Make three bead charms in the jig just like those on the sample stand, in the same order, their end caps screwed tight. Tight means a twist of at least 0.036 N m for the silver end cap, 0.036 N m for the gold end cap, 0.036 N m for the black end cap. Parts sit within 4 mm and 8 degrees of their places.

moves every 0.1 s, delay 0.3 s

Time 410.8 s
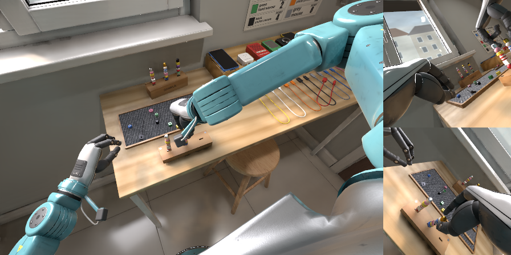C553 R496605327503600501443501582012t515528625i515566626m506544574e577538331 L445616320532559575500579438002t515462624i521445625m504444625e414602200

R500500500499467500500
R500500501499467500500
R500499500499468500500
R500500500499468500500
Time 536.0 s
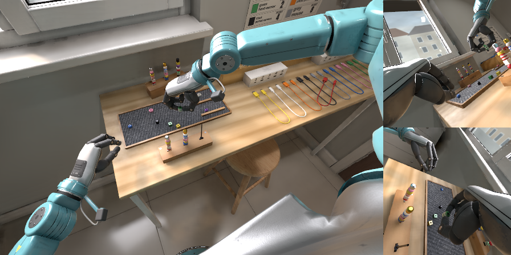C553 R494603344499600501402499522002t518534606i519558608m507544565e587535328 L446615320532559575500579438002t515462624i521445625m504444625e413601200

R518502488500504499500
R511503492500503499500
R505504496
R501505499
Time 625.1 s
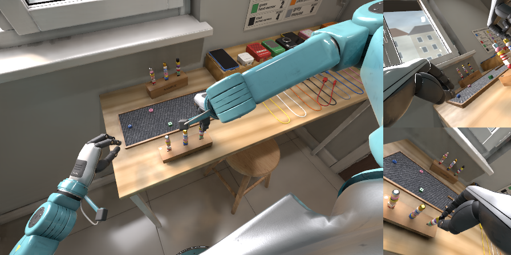C553 R509604333500600499480501598003t515533624i516558626m506544568e583537330 L446615320532559575500579438002t515462624i521445625m504444625e413601200

Rm500500502
Rm500500502
Ri500501499m500500502
Rm500500502
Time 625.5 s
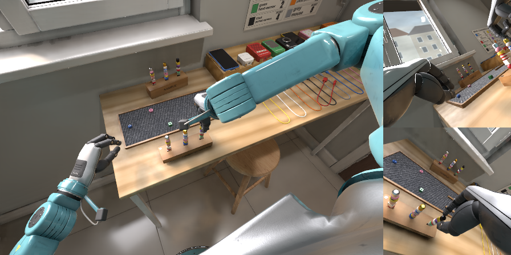C553 R509604333500600499480501598011t515529624i515564626m506544569e583537330 L446615320532559575500579438002t515462624i521445625m504444625e413601200

R499500501500497500500m500500502
R499500501500493500500m500500502
R499500501500486500500
R500500501500478500500
R500500501500472501500
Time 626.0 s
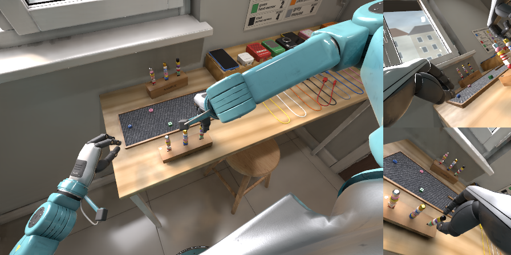C553 R509604333500600499479501598012t515528624i515566625m506544572e583537330 L446615320532559575500579438002t515462624i521445625m504444625e413601200

R501500500500468501500e529494484
R501500500500466501500
R500499500500466500500
R500500500500465500500
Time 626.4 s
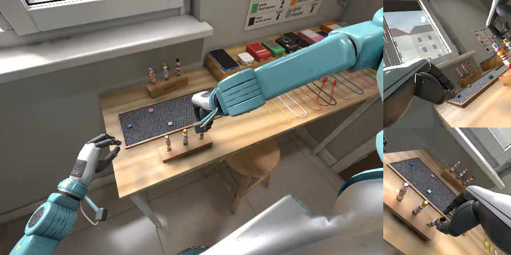C553 R509604333501600499457501590012t515528624i515566625m506544574e591537326 L446615320532559575500579438002t515462624i521445625m504444625e413601200

R500500500500465500500
R500500500499465501500
R500500501499465501500e498490501
R500500501500465501500
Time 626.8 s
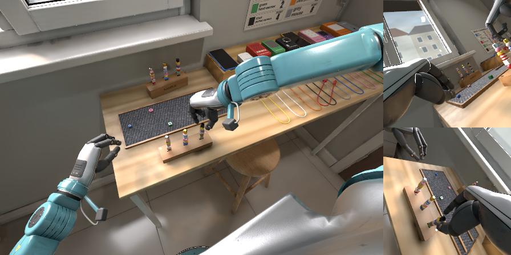C553 R509604333501600499420501560012t515528624i515566625m506544574e600535320 L446615320532559575500579438002t515462624i521445625m504444625e413601200

R500500500501465500500
R500500499500465500500
R500500500500464500500
R499499499500464501500
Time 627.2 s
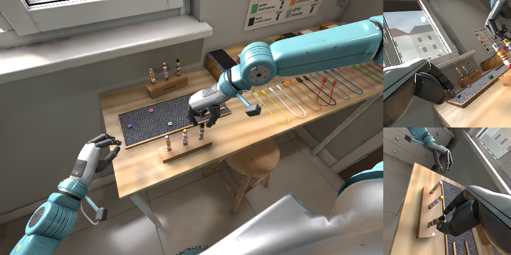C553 R509604333500600499400500508012t515528624i515566625m506544574e599532320 L445616320532559575500579438002t515462624i521445625m504444625e414601201

R499500499500464501500
R500500500500465500500e475502513
R500500501500465500500
R500499500500465500500
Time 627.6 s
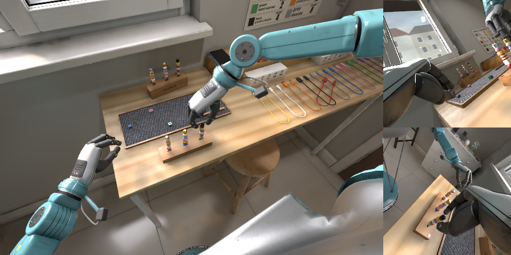C553 R509604333500600500409500459012t515528624i515566625m506544574e593534324 L445616321531559575500579438002t515462624i521445625m504444625e414602201

R500500500500465500500
R500500500500467500500e470500510
R500501500500469500500
R500500499500475500500
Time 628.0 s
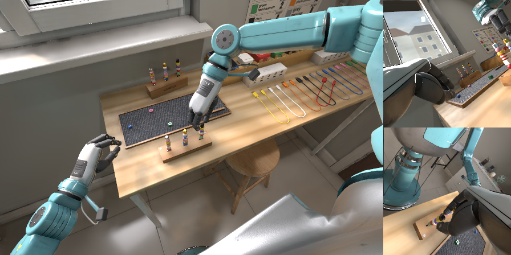C553 R506606334500600499442499419012t515528624i515566625m506544574e580537332 L442617320530559575501579438002t515462624i521445625m504444625e413603200

R500500499500482499500
R500500500501489499500
hold
R500500500500499500500
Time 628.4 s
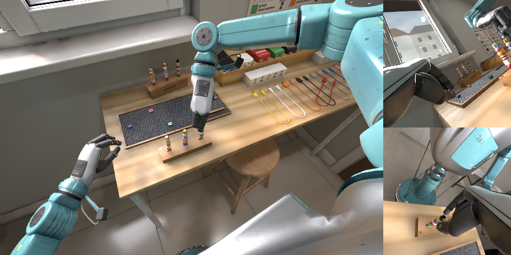C553 R506606334499600499482499402012t515528624i515566625m506544574e569538335 L442618320530559575501579438002t515462624i521445625m504444625e413603200

hold
hold
R499500500
Rt500503500i500499500
Rt500505500i500496500
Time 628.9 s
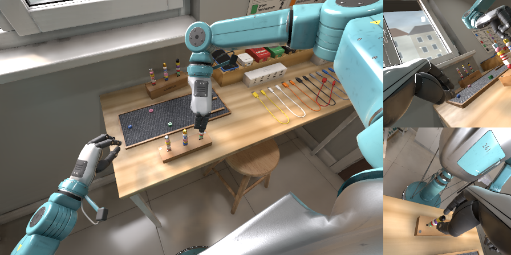C553 R506606334500600499492499400012t515528624i515566625m506544574e566538335 L442618320530559575501579438002t515462624i521445625m504444625e413603200

hold
Rt500505500i500496500
Rt500504500i500496500
Rt500504500i500496500
Ri500496500
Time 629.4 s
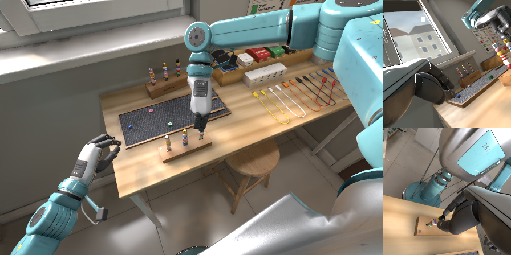C553 R505606334500600499492499400007t515532624i515563625m506544574e566538335 L442618320530559575501579438002t515462624i521445625m504444625e413603200

Rt500501500i500499500
Rt501505498i501496498m500499499
Rt501507497i501494497m500500497
R500501500500501500500i501494498
R500500500500508500500t501507498i501494498m500500497
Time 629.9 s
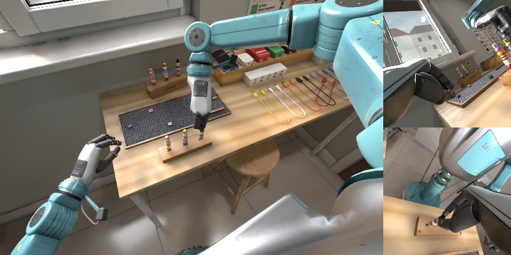C553 R505606334500600499492499400001t515536625i516560626m506544574e566538335 L442618320530559575501579438002t515462624i521445625m504444625e413603200

R500500500500515500500m500500497
R500500500500519500500i501493498m500500497e516497497
R500500499500520500500m500500497
R500500499500520500500t501507498m500500497
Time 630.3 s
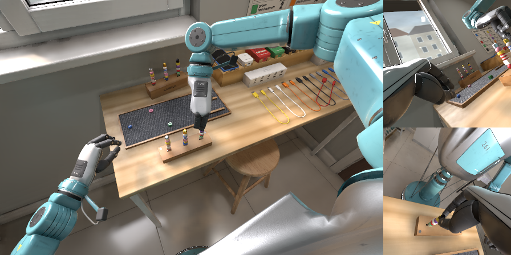C553 R505606334500600499487499401000t515537624i516559625m507544571e567538335 L442618320530559575501579438002t515462624i521445625m504444625e413603200

R500500499500520501500t501508498m500500497
R501500500500519501500
R500500501500519500500m500500497
R500500501500520500500e515496494
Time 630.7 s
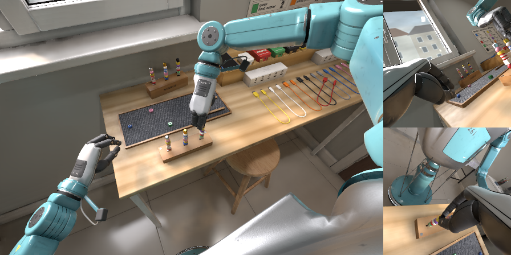C553 R509604333500600499462500407000t515537624i516559625m507544567e577535331 L446615320532559575500579438002t515462624i521445625m504444625e413601200

R501500500500520500500
R501500500500519500500
R500500501500519500500
R500500501500520501500
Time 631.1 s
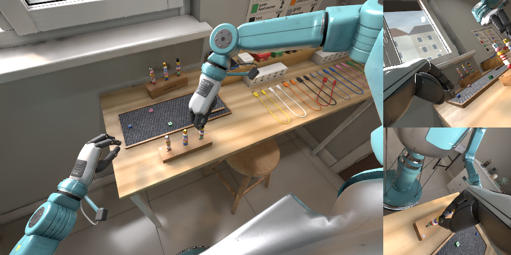C553 R509604333500600500435500424000t515537624i516559625m507544564e584535329 L446615320532559575500579438002t515462624i521445625m504444625e413601200

R500500501500520501500
R501500500500519500500
R501500500500519500500e511495493
R500500500500520500500
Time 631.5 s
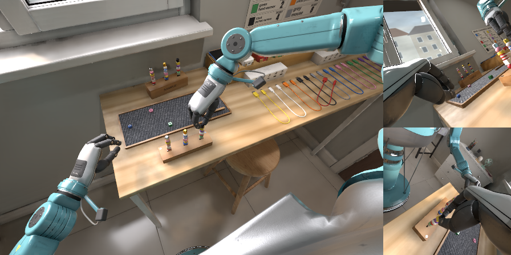C553 R509604333500600500416500445000t515537624i516559625m507544563e591534326 L446615320532559575500579438002t515462624i521445625m504444625e413601200

R500500500500520500500
R500500499500519500500
R500500500500519500500
R500500500500520500500
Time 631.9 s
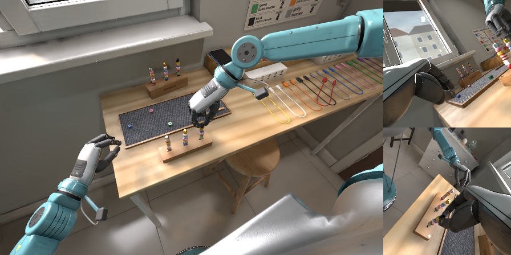C553 R509604333500600500404500471000t515537624i516559625m507544563e596533323 L446616320532559575500579438002t515462624i521445625m504444625e414601201

R500501499500520501500
R500500499500520501500
R500500500500520500500
R500500500500520500500
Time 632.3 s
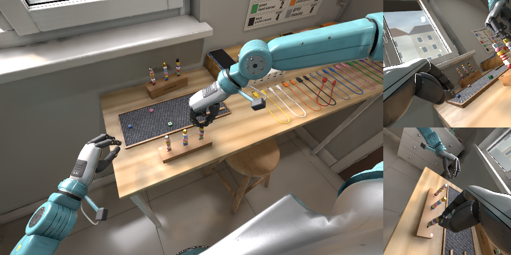C553 R509604333500600500400500499000t515537624i516559625m507544563e599532321 L445616320532559575500579438002t515462624i521445625m504444625e414602201

R500500500500520500500
R500501500500520500500e499501501
R500501500500520500500
R500500500500520500500
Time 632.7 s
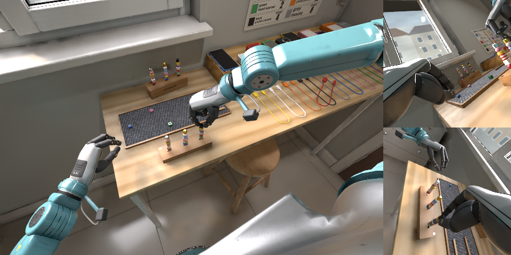C553 R509604333499600500404499527000t515537624i516559625m507544563e601533319 L445616320532559575500579438002t515462624i521445625m504444625e414602201

R500500500500520500500
R499501500500520500500
R499500500500519500500
R500500500500519500500
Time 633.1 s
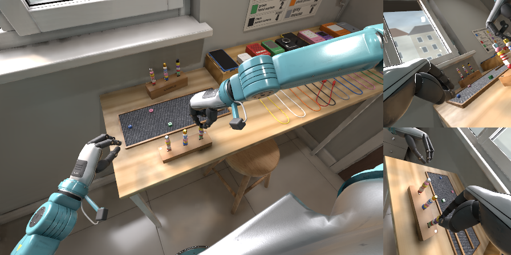C553 R506606334499600500414499552000t515537624i516559625m507544563e597536322 L442617320530559575501579438002t515462624i521445625m504444625e413603200

R500501500500520500500
R500501500500520500500e483500510
R499501499500520500500
R499501499500519500500
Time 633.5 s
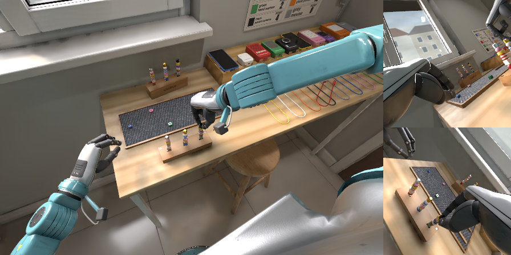C553 R506606334499600500429499571000t515537624i516559625m507544563e593537325 L442617320530559575501579438002t515462624i521445625m504444625e413603200

R500501500500519500500
R500501500500520500500
R500501500500519499500
R500501500500512499500
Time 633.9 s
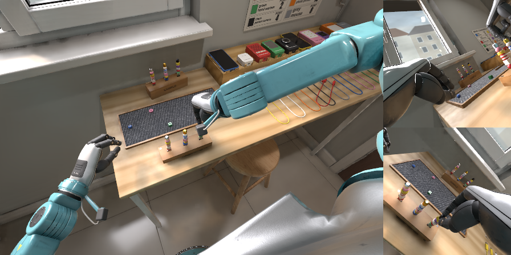C553 R505606334499600501456499590000t515537624i516559625m507544563e586538329 L442618320530559575501579438002t515462624i521445625m504444625e413603200

hold
hold
Rt502505499i501495499m500501500
Rt500502500i500498500m500501500
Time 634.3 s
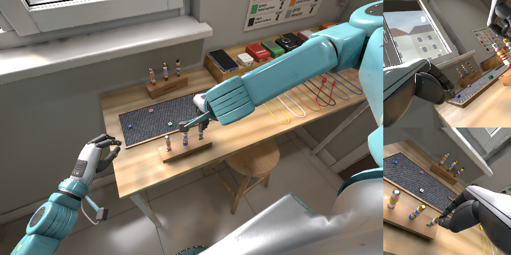C553 R506606334500600501477499597000t515537624i516559625m507544563e579540332 L442618320530559575501579438002t515462624i521445625m504444625e413603200

Rt500499500i500501500m500499500
Rt500499500m500499500
Rt500498500i500502500
Rt500498500i500502500
Rt500493500i499505500m500500502
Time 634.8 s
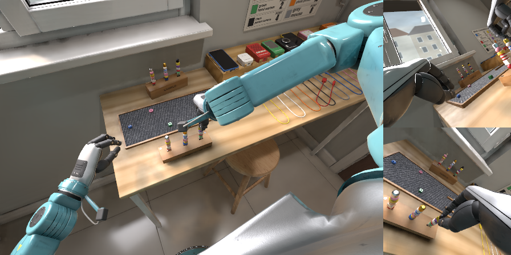C553 R506606334500600501479499598001t515537624i516560625m507545563e578540332 L442618320530559575501579438002t515462624i521445625m504444625e413603200

hold
Rm500499507
Rm500500505
R500500500500499500500t500499500
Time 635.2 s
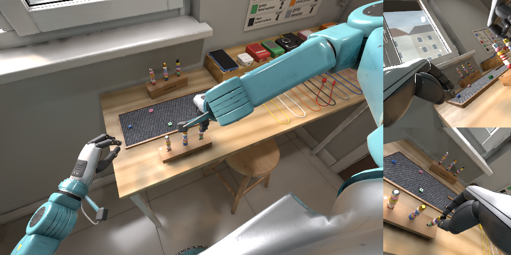C553 R506606334500600501479499598005t515533624i516563625m507544564e578540332 L442618320530559575501579438002t515462624i521445625m504444625e413603200

R499499501500495500500m499500502
R499499501500490500500m499500502e510494496
R500499501500482500500 Le497500501
R500500501500475500500m500500502
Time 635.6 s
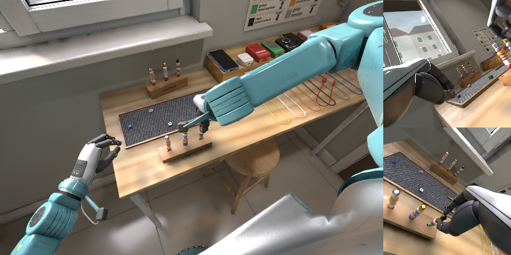C553 R506606334500600501478499597011t515529624i515566625m507544569e579540332 L442618320530559575501579438002t515462624i521445625m504444625e413603200

R500501500499470500500m500500502
R500499500500467501500m500500502e528493484
R501499500500465501500m500500502
R501499500500465500500
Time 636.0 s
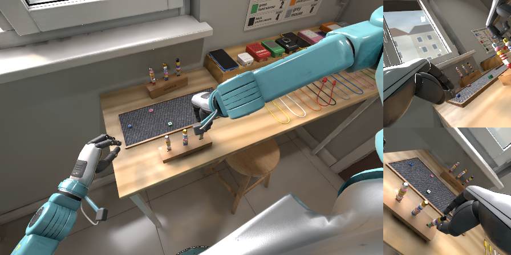C553 R509604334500600501452500588011t515528624i515566625m506543572e589537327 L445616321532559574500578438002t515462624i521445625m504444625e413602201

R500500500500465500500
R500500500500465500500m500501501
R500500500500465500500
R500500500500466500500
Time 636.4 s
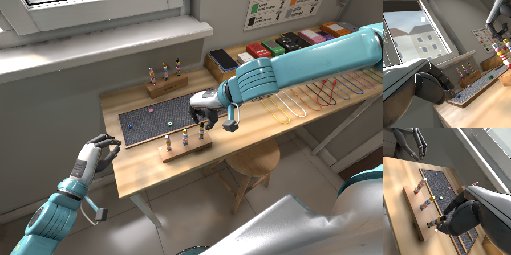C553 R509604333500600500416500555011t515528624i515566625m506543574e599534321 L446615320532559575500579438002t515462624i521445625m504444625e413601200

R500500501500467500500
R500499501500467500500
R500500500500466500500
R499500499500464500500
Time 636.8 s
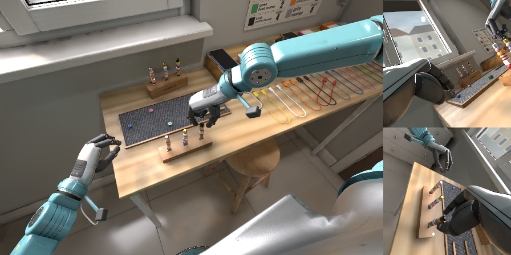C553 R509604333500600500400500509012t515528624i515566625m506544574e600531320 L446615320531559575500579438002t515462624i521445625m504444625e413601201

R499500499500464500500
R499500500500464500500
R499500500500465500500
R499500499500465500500
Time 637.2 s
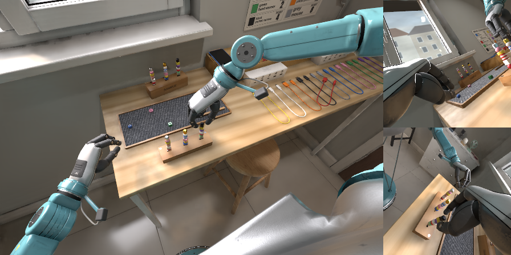C553 R509604334500600501408500461012t515528624i515566625m506544574e595532324 L446615320531559575500579438002t515462624i521445625m504444625e413601201

R500500500500465499500e470501512
R500500501501465499500
R500500500501467500500
R501501500500471500500
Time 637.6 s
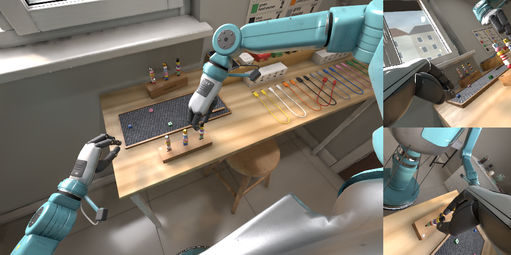C553 R509604333499600500439500421012t515528624i515566625m506544574e585535329 L446615320531559575500578438002t515462624i521445625m504444625e413601200

R501500500500477499500e479498505
R500500500500484499500
R500500500501491500500
hold
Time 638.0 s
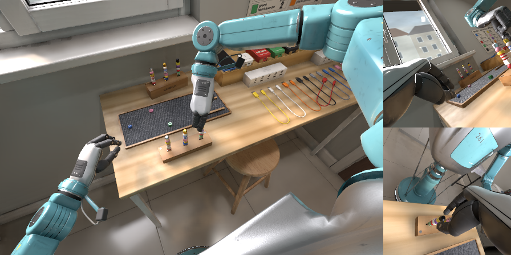C553 R509604334499600500475500403012t515528624i515566625m506544574e574536333 L445616321531559575500579438002t515462624i521445625m504444625e414602201

R500500500
hold
hold
hold
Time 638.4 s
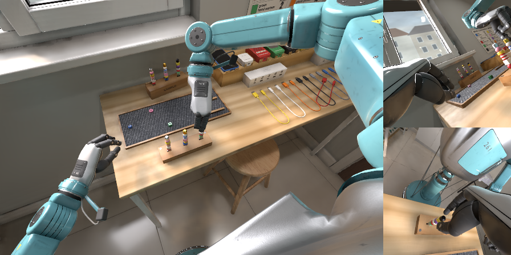C553 R506606334499600501492501400012t515528624i515566625m506544574e566537335 L442618320530559575501579438002t515462624i521445625m504444625e413603200

R500501500t500503500i500498500
Rt500505500i500496500
Ri500496500
Rt500505500i500495500
Rt500505500i500495500
Ri500495500
Rt500502499i500498499
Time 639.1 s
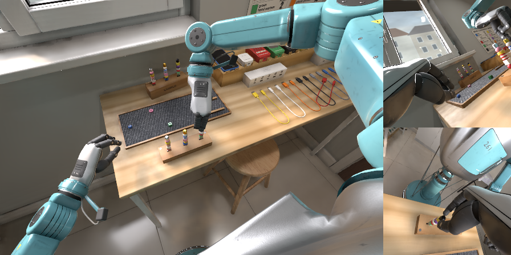C553 R505606334499600501492501400007t515532624i515564625m506544574e566537335 L442618320530559575501579438002t515462624i521445625m504444625e413603200

Rt501505498i501495498m500500498
R500500500500501500500t501508497i501492497m500500497
R499500499500508500500i501493498m500500497
R499500499500515500500i501493498m500500497
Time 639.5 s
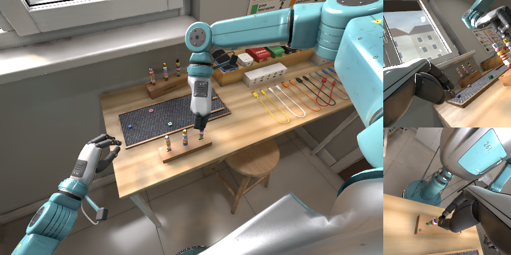C553 R505606334499600501492501400001t515535625i516560626m506544574e566537335 L442618320530559575501579438002t515462624i521445625m504444625e413603200

R501500499500519500500m500500497
R501500500499520500500m500500497
R501500500499520500500m500500497
R500500500500519500500e516497495
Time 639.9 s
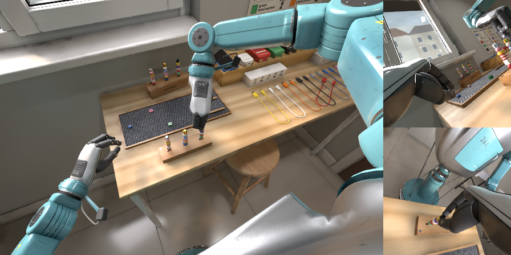C553 R505606334500600501481501402000t515537624i516559625m506544571e569538335 L442618320530559575501579438002t515462624i521445625m504444625e413603200

R500500500500519500500m500500497
R500499499500520500500
R501500500500520500500m500500497
R501500501500519500500
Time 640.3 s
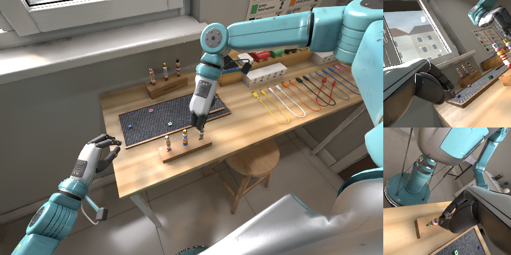C553 R506606334500600501454501411000t515537624i516559625m506544568e576537333 L442618320530559575501579438002t515462624i521445625m504444625e413603200

R500500501500519500500m500501497
R499499500500520500500e514495493
R500499499500520500500
R500500500501519500500
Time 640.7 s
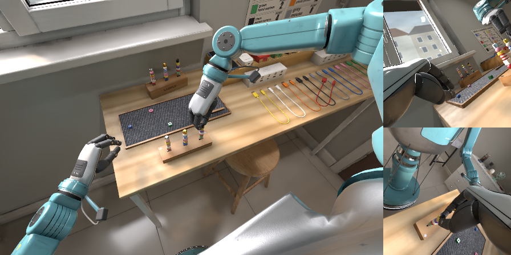C553 R506606334501600501434501425000t515537624i516559625m507544565e583537330 L442618320530559575501579438002t515462624i521445625m504444625e413603200

R500501500501519500500
R500501500500520501500
R501500499500520501500
R501499499500519500500
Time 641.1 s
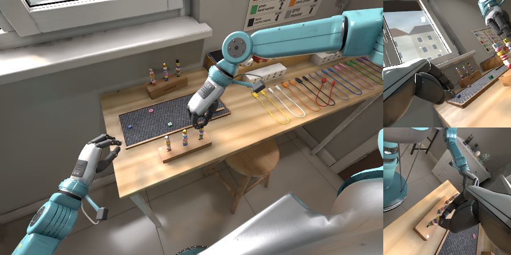C553 R505606334501600501414501450000t515537624i516559625m507545562e588536328 L442618321530559575501579438002t515462624i521445625m504444625e413603200

R500499500500519500500e508494495
R500500500500520500500
R499500500500520500500
R499500500500520500500
